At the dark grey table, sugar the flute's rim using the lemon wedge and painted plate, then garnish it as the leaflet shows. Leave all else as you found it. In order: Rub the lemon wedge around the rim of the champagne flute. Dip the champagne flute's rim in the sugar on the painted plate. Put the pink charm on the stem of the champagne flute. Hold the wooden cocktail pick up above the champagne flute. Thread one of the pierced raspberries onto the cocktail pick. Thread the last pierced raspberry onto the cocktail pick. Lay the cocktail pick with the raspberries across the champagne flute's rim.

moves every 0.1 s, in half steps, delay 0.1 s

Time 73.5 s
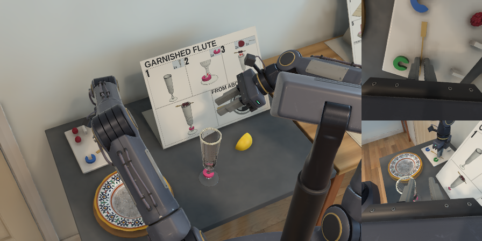C546 R518721476418557493492500600031e616664424 L435782500500600500429500571010e455692430

hold
L501500498500500500497
hold
hold
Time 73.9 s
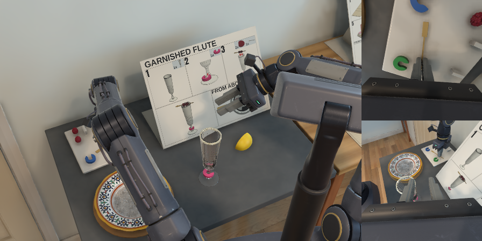C546 R518721476418557493492500600031e616664424 L435782500500600500429500571002e455692430

L502492496
L504482497
L505466498500496500506
L511456496502488501500
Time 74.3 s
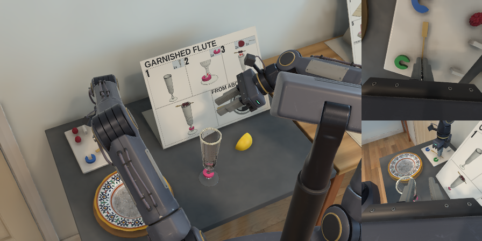C546 R518721476418557493492500600031e616664424 L436780500500600500429500571002e455692430

L520448490500476500500
L531446486500462500500
L543448481500448500500
L551450474500438500500
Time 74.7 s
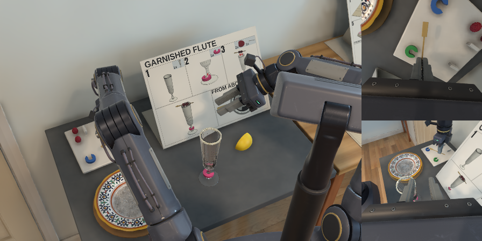C546 R518721476418557493492500600031e616664424 L441770498500600500415500553002e458685427

L552452472500436500500
L553452473498434499500
L554454471498432499500
L552456472500432500500
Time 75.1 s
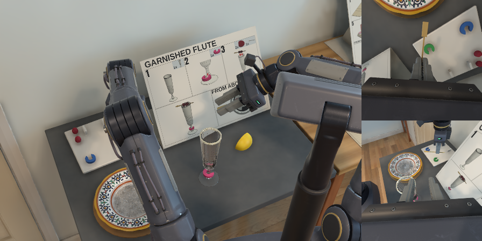C546 R518721476418557493492500600031e616664424 L452760492500600500400500508002e465676420

L553452470500432500500
L554452471500432500500
L554454471500432500500
L554454471499432497500
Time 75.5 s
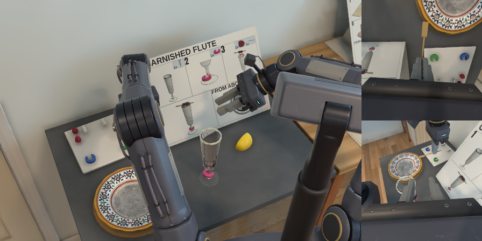C546 R518721476418557493492500600031e616664424 L463750487499600500409500459002e472668413

L554452471499432497500
L553454475500432500500
L553456477500434500500
L555454478500432500500
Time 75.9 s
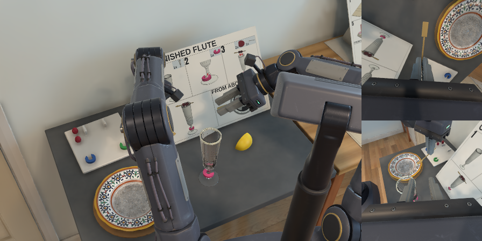C546 R518721476418557493492500600031e616664424 L475740481500600500440500420002e478663406

L553454475500434500500
L553452473500434500500
L554456475500440500500
L552466481498450499500
